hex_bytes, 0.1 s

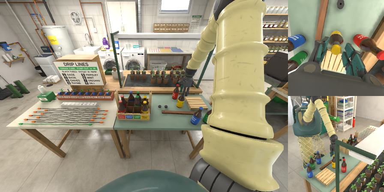R 370 537 724, 0 100 0, 4 0 100, 50. Base. Camera 1515, 0 62 78, 100 0 0

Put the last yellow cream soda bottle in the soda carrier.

800800800800800800E9F800800800
